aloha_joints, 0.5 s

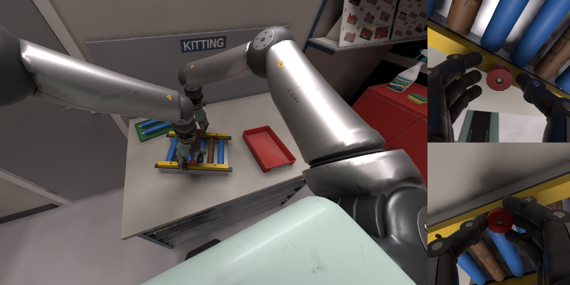R joints 110 12 -137 69 -56 33 -76, 659 -171 952, 0 1 -100, -71 -71 -1, 25, tips 0 -21 145, 23 13 145, 0 22 147, -23 13 145. L joints 121 -12 -131 92 -41 29 -76, 484 -83 954, 0 0 -100, -2 -100 0, 41, tips 0 30 145, 23 -27 146, 0 -28 146, -23 -28 147. Torso joints 756. Base. Head -23 49. Camera 129 -32 1479, 60 -26 -76, -40 -92 0
[2.118, -0.210, -2.285, 1.611, -0.717, 0.498, -1.319, 0.32, 0.000, 0.030, 0.145, 0.023, -0.027, 0.146, 0.000, -0.028, 0.146, -0.023, -0.028, 0.147, 1.925, 0.218, -2.387, 1.205, -0.969, 0.574, -1.335, 0.20, 0.000, -0.021, 0.145, 0.023, 0.013, 0.145, 0.000, 0.022, 0.147, -0.023, 0.013, 0.145, 0.756, 0.000, 0.000, 0.000, -0.408, 0.851]

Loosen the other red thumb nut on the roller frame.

[2.143, -0.229, -2.320, 1.615, -0.661, 0.515, -2.404, 0.33, 0.000, 0.030, 0.145, 0.023, -0.028, 0.146, 0.000, -0.028, 0.146, -0.023, -0.028, 0.147, 1.944, 0.201, -2.437, 1.216, -0.918, 0.605, -2.413, 0.08, 0.000, -0.012, 0.142, 0.023, 0.014, 0.145, 0.000, 0.013, 0.144, -0.023, 0.014, 0.145, 0.756, 0.000, 0.000, 0.000, -0.408, 0.851]
